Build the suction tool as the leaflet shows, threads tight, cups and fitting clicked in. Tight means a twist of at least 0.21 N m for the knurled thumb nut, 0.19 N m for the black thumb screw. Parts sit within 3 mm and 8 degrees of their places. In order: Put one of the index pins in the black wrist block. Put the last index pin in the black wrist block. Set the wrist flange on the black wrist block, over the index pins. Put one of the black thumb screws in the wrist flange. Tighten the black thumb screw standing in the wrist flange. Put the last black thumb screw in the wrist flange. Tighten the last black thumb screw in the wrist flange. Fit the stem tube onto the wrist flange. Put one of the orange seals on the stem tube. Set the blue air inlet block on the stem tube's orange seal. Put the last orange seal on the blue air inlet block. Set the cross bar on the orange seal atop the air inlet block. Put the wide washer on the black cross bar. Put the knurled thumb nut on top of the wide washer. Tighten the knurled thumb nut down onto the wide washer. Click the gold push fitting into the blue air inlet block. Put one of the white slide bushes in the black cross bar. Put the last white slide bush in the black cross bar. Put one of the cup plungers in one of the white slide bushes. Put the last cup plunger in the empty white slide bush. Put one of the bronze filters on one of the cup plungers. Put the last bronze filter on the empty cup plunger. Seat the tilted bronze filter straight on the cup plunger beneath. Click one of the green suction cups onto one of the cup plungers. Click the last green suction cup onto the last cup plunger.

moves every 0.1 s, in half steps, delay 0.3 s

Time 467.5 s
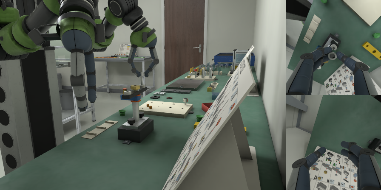C513 R473521356500600500488500599038t500472645i512527647m488527647e403493420 L499522450494600496599507511011t500515645i512488646m488486645e445493521

L499494504
hold
L499500503
L498502501
L498504501
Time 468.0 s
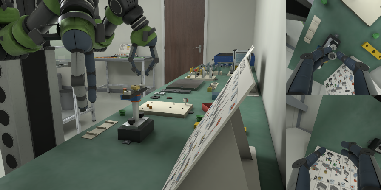C513 R473521356500600500488500599038t500472645i512527647m488527647e403493420 L500521450493600496599507511011t500515645i512488646m488486646e445493521

hold
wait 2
L497500503
hold
hold
L497498503
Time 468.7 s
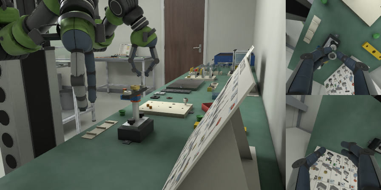C513 R473521356500600500488500599038t500472645i512527647m488527647e403493420 L500522450493600496599507511011t500515645i512488646m488486646e445493521

hold
hold
hold
L498500501
L498502501
L498504501
L499506503
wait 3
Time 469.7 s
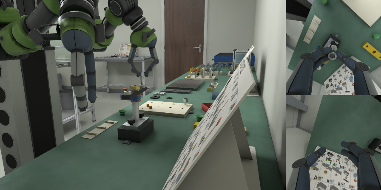C513 R473521356500600500488500599038t500472645i512527647m488527647e403493420 L499522451493600496599507511011t500515645i512488646m488486646e445493522

hold
L498508501
L498516501
L498526501
L498530501
L498528501
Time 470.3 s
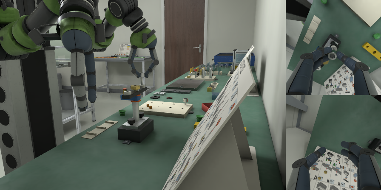C513 R473521356500600500488500599038t500472645i512527647m488527647e403493420 L499523451493600496599507511011t500515645i512488646m488486646e445493522

L499522503t500491497i500507498m500508498
L499514503t500497499i500502499m500503499
Lt500501500i500499500m500499500
Lt500502500i500498500m500498500
Lt500503500i500497500m500497500
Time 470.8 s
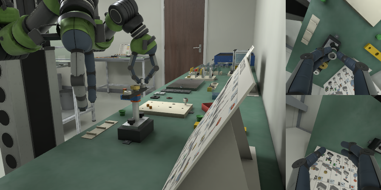C513 R473521356500600500488500599038t500472645i512527647m488527647e403493420 L499528451493600496599507511011t500515645i512488646m488486646e444493523

Lt500504500i500496500m500496500
Lt500508500i500491500m500492500
Lt500506500m500494500
hold
hold
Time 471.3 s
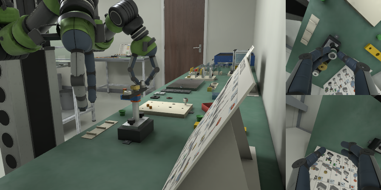C513 R473521356500600500488500599038t500472645i512527647m488527647e403493420 L499529451493600496599507511019t500519645i512484647m488482646e444493524

L498498501
L498490501
L498482501
L498470501
L497464503
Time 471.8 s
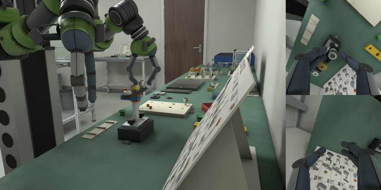C513 R473521356500600500488500599038t500472645i512527647m488527647e403493420 L499529451493600496599507511031t500525645i512476647m488476646e444493524

L497470503
hold
hold
hold
hold
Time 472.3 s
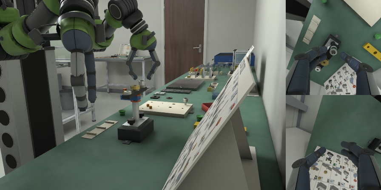C513 R473521356500600500488500599038t500472645i512527647m488527647e403493420 L499524451494600496599507511031t500525645i512476647m488476646e444493523

L507486515500498500500
L519478527500496500500
L540490554500488500500
L558516578502480499500
L574540596502472499500
L584552606502464499500
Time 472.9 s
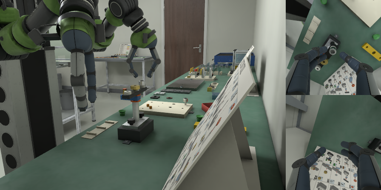C513 R473521356500600500488500599038t500472645i512527647m488527647e403493420 L500523451493600496599507512031t500525645i512476647m488476646e445493522

L586554607501460497500
L586552607503456497500
L584552606503454497500
L582552606504452499500
L584554606504450499500
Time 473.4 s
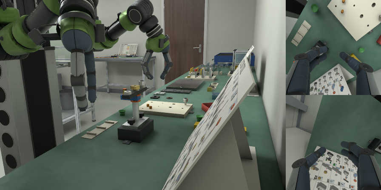C513 R473521356500600500488500599038t500472645i512527647m488527647e403493420 L514528469494600495595508530031t500525645i512476647m488476646e442493525

L586554605504452499500
L586554607504454499500
L586554605504458499500
L580556601504462499500
L572556588504470499500
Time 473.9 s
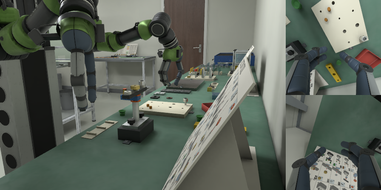C513 R473521356500600500488500599038t500472645i512527647m488527647e403493420 L531539490495600495581507559031t500525645i512476647m488476646e444493523

L553556567503478497500
L535552545
L518538524501494497500
hold
L501506504
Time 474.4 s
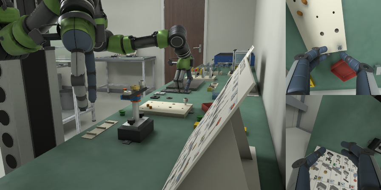C513 R473521356500600500488500599038t500472645i512527647m488527647e403493420 L546550508496600496564506577031t500525645i512476647m488476646e454493520

hold
hold
L498514501
L496530501
L496538501
L496536499
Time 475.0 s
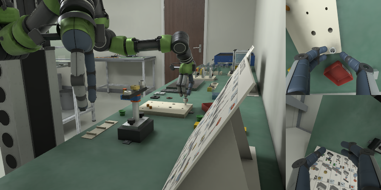C513 R473521356500600500488500599038t500472645i512527647m488527647e403493420 L549555511497600496562505578031t500525645i512476647m488476646e456493520

L497524499
L498512501500498500500
hold
Lt500496500i500504500m500504500
Li500505500
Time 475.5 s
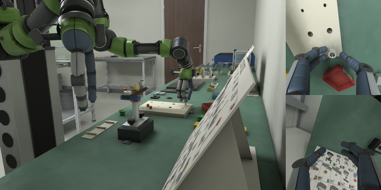C513 R473521356500600500488500599038t500472645i512527647m488527647e403493420 L549561511497600496562505578031t500525645i512476647m488476646e456493520

Lt500496500i500505500m500504500
Lt500496500i500505500m500504500
Lt500496500i500505500m500504500
Lt500496500i500505500m500504500
Lt500496500i500505500m500504500
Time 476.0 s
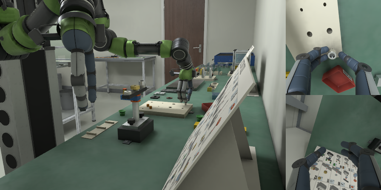C513 R473521356500600500488500599038t500472645i512527647m488527647e403493420 L549562511497600496561505579024t500521645i512480647m488479646e456493520

Lt500496500i500505500m500504500
L498498501t500499500i500501500m500500501
L498492501t500494498i500505498m500504499
L500486500t500488495i500509496m500509497
L500478500t500484492i500513494m500513494
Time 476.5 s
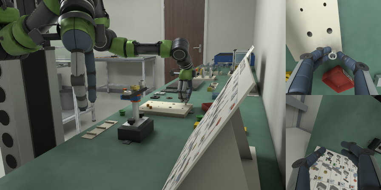C513 R473521356500600500488500599038t500472645i512527647m488527647e403493420 L549561511497600496561505579014t500517646i512486647m488484647e456493519

L500472500m500512495
L498470501t500485494i500513495m500513495
L500470500
L498478501t500486495
hold
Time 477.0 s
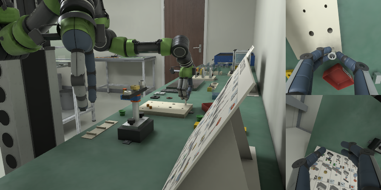C513 R473521356500600500488500599038t500472645i512527647m488527647e403493420 L549558511497600496561505579011t500514644i512487646m488485646e456493520

hold
hold
hold
L488484481500504500500
L474470458500508500500
L456456428500514500500
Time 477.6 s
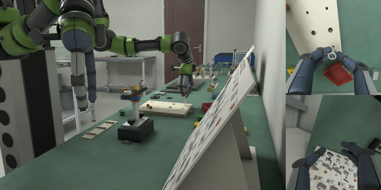C513 R473521356500600500488500599038t500472645i512527647m488527647e403493420 L549555511497600496561505579011t500515645i512487646m488485646e456493520

L443450407499520498500
L434446391500526500500
L429444382498530501500
L428442378498534501500
L428440378498536501500
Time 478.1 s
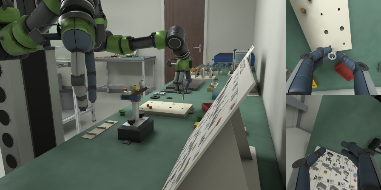C513 R473521356500600500488500599038t500472645i512527647m488527647e403493420 L543549500497600497567505574011t500515645i512487646m488485646e452493520

L428440378498538501500
L427440381496538501500
L430440379496540501500
L432438379496540501500
L432436377499540503500
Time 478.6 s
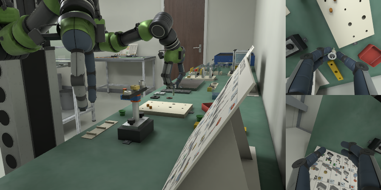C513 R473521356500600500488500599038t500472645i512527647m488527647e403493420 L529537476497600497583504556011t500514645i512487646m488485646e448493520

L430436377499538503500
L425438377499536503500
L423442375498534501500
L417448377496532501500
L411458384496528501500
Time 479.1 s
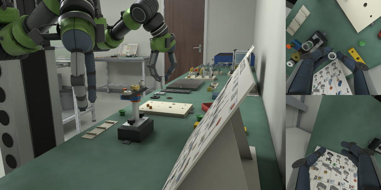C513 R473521356500600500488500599038t500472645i512527647m488527647e403493420 L516526452495600498594505532011t500514645i512487646m488485646e451493514

L403472407499520503500
L404484430499512503500
L417502455
L435514472
L460516487
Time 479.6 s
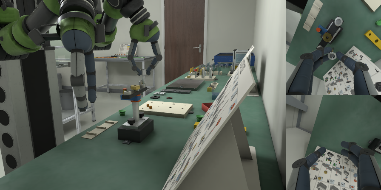C513 R473521356500600500488500599038t500472645i512527647m488527647e403493420 L499517429495600498599505514011t500514645i512487646m488485646e453491503

hold
hold
hold
hold
hold
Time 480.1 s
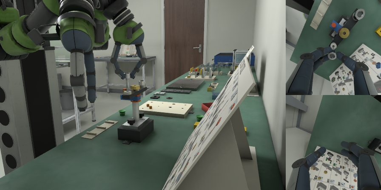C513 R472521356500600500488500599038t500472645i512527647m488527647e403493420 L489519424494600497599506512011t500514645i512487646m488485646e451491501

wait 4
L500504506500502500500
L499508509
L499510511
L499508509
hold
L499502504
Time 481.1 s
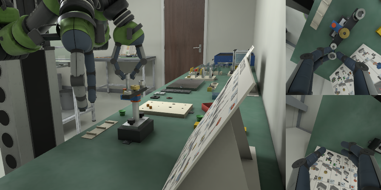C513 R473521356500600500488500599038t500472645i512527647m488527647e403493420 L489520424494600497599506512011t500514645i512487646m488485646e451491502

hold
L499500503
hold
hold
Lm500514494
L498498501
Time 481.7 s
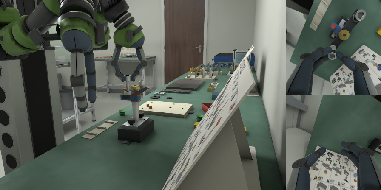C513 R473521356500600500488500599038t500472645i512527647m488527647e403493420 L489521425494600497599506512011t500514645i512487646m488485646e451491503

hold
hold
Lt500491497i500509497m500509497
hold
hold
L499500503
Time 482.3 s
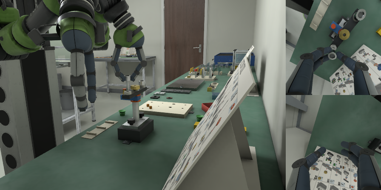C513 R473521356500600500488500599038t500472645i512527647m488527647e403493420 L489521425494600497599506511011t500515645i512487646m488485646e451491503

L499502504
hold
hold
hold
hold
hold
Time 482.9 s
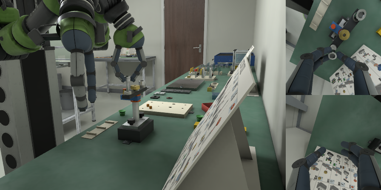C513 R473521356500600500488500599038t500472645i512527647m488527647e403493420 L489521425494600497599506512012t500515645i512487647m488485646e450491503

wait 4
L498498501
L498500501
L498502501
L499504503
L499506503
L499506503
hold
hold
hold
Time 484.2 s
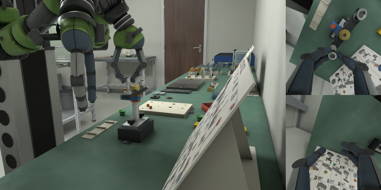C513 R473521356500600500488500599038t500472645i512527647m488527647e403493420 L489522425494600497599506512012t500515645i512487647m488485646e450491503

hold
L499508503
L499518504
L499526504
L499530504
L499528503
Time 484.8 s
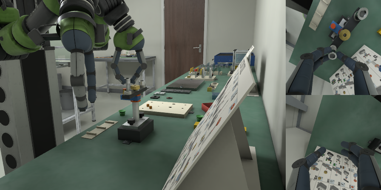C513 R473521356500600500488500599038t500472645i512527647m488527647e403493420 L489523425494600497599506512012t500515645i512487647m488485646e450491503

L499524503t500493497i500507497m500507497
Lt500497499i500502499m500502499
Lt500501500i500499500m500499500
L499502503t500502500i500498500m500498500
Lt500503500i500497500m500497500
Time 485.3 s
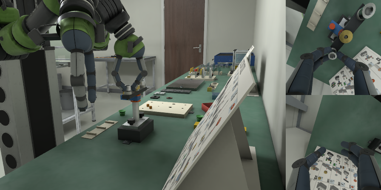C513 R473521356500600500488500599038t500472645i512527647m488527647e403493420 L489529425494600498599506512012t500516645i512487647m488485646e450492505

Lt500504500i500496500m500496500
Lt500507500i500489500m500491500
Li500492500m500494500
hold
hold
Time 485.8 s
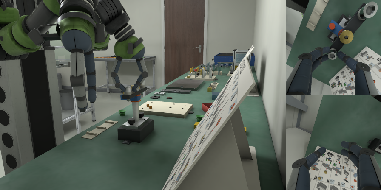C513 R473521356500600500488500599038t500472645i512527647m488527647e403493420 L489529425494600497599506512021t500520645i512483647m488481646e450492505

L499498503
L499490503
L498482501
L498472501
L499466503
L499472503
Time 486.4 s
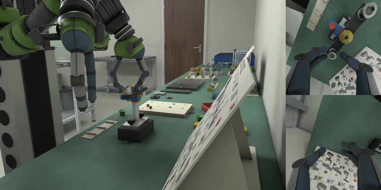C513 R473521356500600500488500599038t500472645i512527647m488527647e403493420 L489529425494600497599506512032t500525645i512476647m488476646e450492505

L499482503
hold
hold
hold
hold
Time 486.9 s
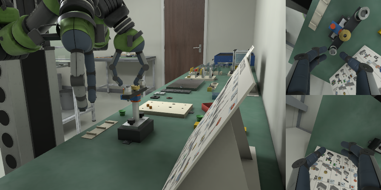C513 R473521356500600500488500599038t500472645i512527647m488527647e403493420 L489524425494600497599506512032t500525645i512476647m488476646e450491504

L510490526
L523482552
L535472583
L543466604t500496500i500505500m500504500
L549464621t500495500
L551470629500498500500t500496500m500504500
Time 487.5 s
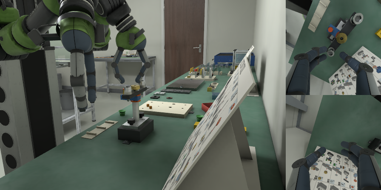C513 R473521356500600500488500599038t500472645i512527647m488527647e403493420 L491523429494600497599506511032t500525645i512476647m488476646e450492505

L545492637499492498500t500498499i500503499
L535518638501484497500t500493498i500506498m500505499
L523548633501476497500t500500501i500501500m500501500
L515570625503470497500t500501501i500499501
L508586619503466497500
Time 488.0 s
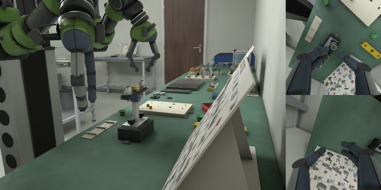C513 R473521356500600500488500599038t500472645i512527647m488527647e403493420 L501518453494600496599507513022t500520645i512481646m488480646e446493519

L506594618503464497500
L504596618503462497500i500499500
L504594618503462497500
L504592618503464497500
L503590616503466497500
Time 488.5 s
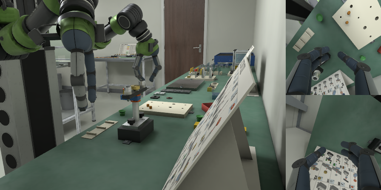C513 R473521356500600500488500599038t500472645i512527647m488527647e403493420 L504532477495600497594505534021t500520645i512482647m488481646e434492534

L503586610502470499500
L504582599502476499500
L503572577502484499500
L506560551
L503540529501496497500
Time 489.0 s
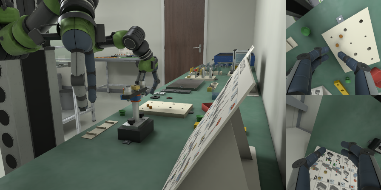C513 R473521356500600500488500599038t500472645i512527647m488527647e403493420 L505549497497600497584504553021t500520645i512481647m488481646e421489539

hold
hold
L499502503
hold
hold
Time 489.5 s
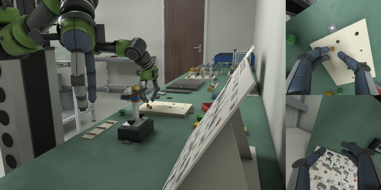C513 R473521356500600500488500599038t500472645i512527647m488527647e403493420 L506560508497600497580504560021t500520645i512481647m488481646e417488536

hold
hold
L497500499
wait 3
L499510503
L497522505
L495528506
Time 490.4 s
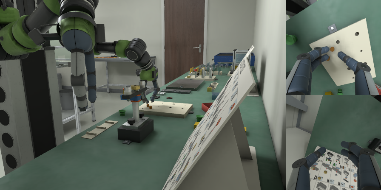C513 R473521356500600500488500599038t500472645i512527647m488527647e403493420 L506560508498600498580503560021t500520645i512481647m488481646e417488536

L495524506
L497516503
L499508503
hold
Lt500496500i500505500m500503500
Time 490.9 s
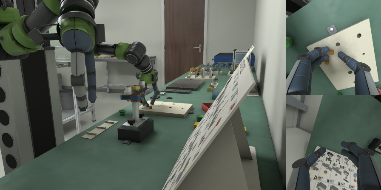C513 R473521356500600500488500599038t500472645i512527647m488527647e403493420 L506564508498600498580503559021t500520645i512481647m488481646e417488536

L498500501501500502500t500495500m500504500
Li500506500
Lt500501500i500506500m500504500
Lt500502500i500506500m500504500
Li500506499m500504500
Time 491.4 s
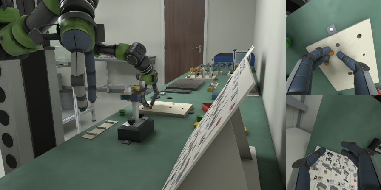C513 R473521356500600500488500599038t500472645i512527647m488527647e403493420 L506565509498600498580503560016t500517645i512484647m488483646e417488536

Li500506499m500504500
Li500505500m500504501
Li500504500m500504500
Lm500505500
Li500500499m500501499
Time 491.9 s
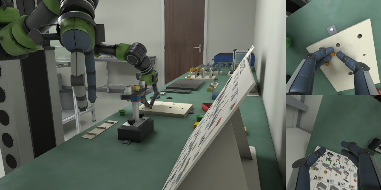C513 R473521356500600500488500599038t500472645i512527647m488527647e403493420 L506565508497600498580504560008t500517645i512493646m488489646e417489535

Lt500497499i500502499m500503499
Lt500496499i500503499
L499494503
L499486503i500501500
L499476503i500501500m500503499
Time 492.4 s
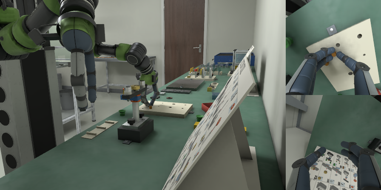C513 R473521356500600500488500599038t500472645i512527647m488527647e403493420 L506565509497600498580504560004t500516645i512496646m488493646e417489535

L499468503
L499474503
hold
hold
L498496501
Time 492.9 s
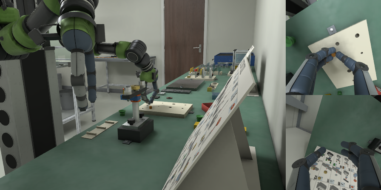C513 R473521356500600500488500599038t500472645i512527647m488527647e403493420 L506561509497600498580504560002t500515645i512497646m488493646e417488536

L498498501i500502499
hold
hold
L497480484500502500500
L495460466499506498500i500501500
